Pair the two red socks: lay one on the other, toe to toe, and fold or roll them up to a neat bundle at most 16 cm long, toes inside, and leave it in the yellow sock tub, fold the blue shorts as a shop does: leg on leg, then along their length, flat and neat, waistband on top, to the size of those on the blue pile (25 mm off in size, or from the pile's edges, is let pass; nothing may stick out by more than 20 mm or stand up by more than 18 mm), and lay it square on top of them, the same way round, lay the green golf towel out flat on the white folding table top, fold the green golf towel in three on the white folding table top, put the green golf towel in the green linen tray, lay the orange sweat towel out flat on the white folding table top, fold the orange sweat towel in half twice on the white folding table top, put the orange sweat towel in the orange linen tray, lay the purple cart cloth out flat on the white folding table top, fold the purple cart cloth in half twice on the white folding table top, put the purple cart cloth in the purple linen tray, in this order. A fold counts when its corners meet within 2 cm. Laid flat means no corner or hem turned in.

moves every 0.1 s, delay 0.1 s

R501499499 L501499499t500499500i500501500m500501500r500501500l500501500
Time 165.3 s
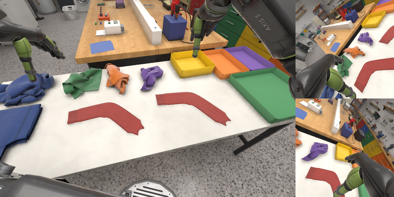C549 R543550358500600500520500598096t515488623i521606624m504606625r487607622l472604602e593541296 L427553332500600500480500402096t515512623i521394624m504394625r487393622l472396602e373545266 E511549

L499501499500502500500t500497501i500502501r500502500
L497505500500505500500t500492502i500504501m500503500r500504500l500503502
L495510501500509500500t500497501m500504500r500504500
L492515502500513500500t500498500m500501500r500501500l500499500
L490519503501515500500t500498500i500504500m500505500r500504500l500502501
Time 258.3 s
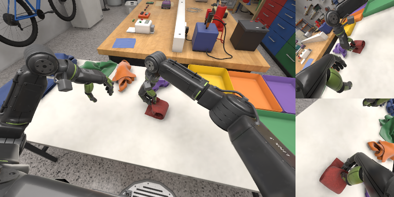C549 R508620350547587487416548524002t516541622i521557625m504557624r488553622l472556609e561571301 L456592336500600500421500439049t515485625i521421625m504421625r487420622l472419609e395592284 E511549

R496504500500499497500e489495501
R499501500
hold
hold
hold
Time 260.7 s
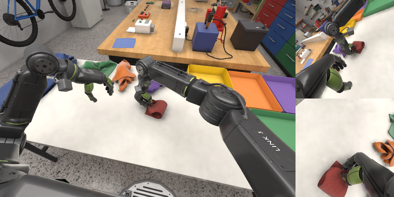C549 R505625351554583485420556522002t516541622i521557625m504557624r488553622l472556609e552565303 L456592336500600500421500439049t515485625i521421625m504421625r487420622l472419609e395592284 E511549

R500499499
R500498499500499500500t500504499i500497499m500501500r500503500l500503500
R499498499t500493501i500505500m500507500r500511500l500508501
R498496500t499489502i500507501m500507501r500508499l500508500
R495489501501501501500t499476502i500519501m500515501r500516500l500517500
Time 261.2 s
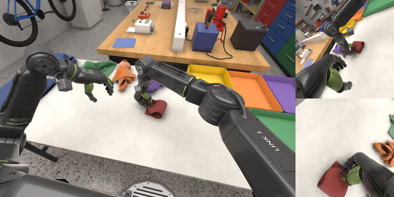C549 R504625351554583486420556521007t515538623i521559625m504561624r488559622l472561610e552565303 L456592336500600500421500439049t515485625i521421625m504421625r487420622l472419609e395592284 E511549

R491482502501502504500t500489501i500507500m500505500r500507500l500507500
R491479502502503506500t500484500i500514500m500513500r500514500l500514500
R495480501502505507500t500499500i500501500m500502500r500504500l501504500e509490502
R500484499502507507500t500487500i500513500m500514500r500515500l501515499e517491502
R504487498503509507500t500497500i500503500m500503500r500505500l500504500e522494502
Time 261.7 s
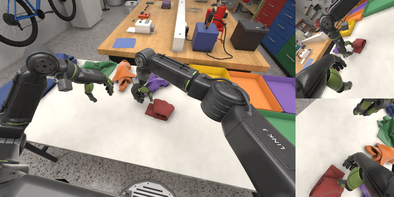C549 R500616352545588485417548528041t515519625i521575626m504574625r488574622l472576610e553561303 L456592336500600500421500439049t515485625i521421625m504421625r487420622l472419609e395592284 E511549

R506490497503511507500t500486500i500514500m500514500r500514500l500514499e525497500
R507489498503513508500t500497500i500503500m500503500r500503500l500503500e526495499
R507491497504515508500t500488500i500512500m500512500r500512500l501507499e527497498
R508492497504516507500t500495500i500504500m500504500r500504500l500503499e526499497
R508494497504517507500t500490500i500510500m500510500r500510500l500507497
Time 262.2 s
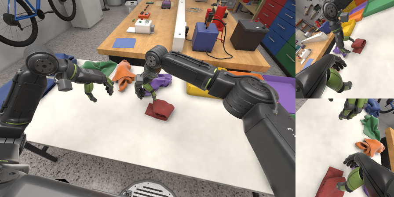C549 R502611351529594482420534550067t515506625i521588626m504588626r487589622l473587610e567558303 L456592336500600500421500439049t515485625i521421625m504421625r487420622l472419609e394591284 E511549

R508494497505517506500l499508497
R508495497505517505500t500493500i500507500m500507500r500507500l500507497
R507496497505517505500t500494500i500505500m500506500r500506500l500507497
R506498497504517504500l500505498
R506498497504516503500t500497500i500503500m500504500r500504500l499504498
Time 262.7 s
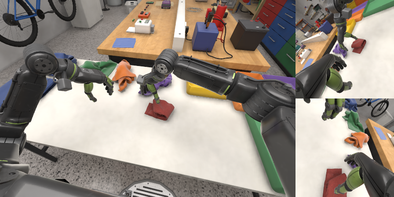C549 R505609350513598485438520576089t515495625i521599626m504598626r487599622l473597606e580559301 L456591336500600500421500439049t515485625i521421625m504421625r487420622l472419609e394591285 E511549

R505498497504515503500
R505499497504515502500t500498499i500502499m500503499r500502499l500503499
R505500497504515502500m500502500l500502499
R505499497504515502500t500497499i500503499m500502500r500502500l500502499
R505498497503516501500r500502500e501498500
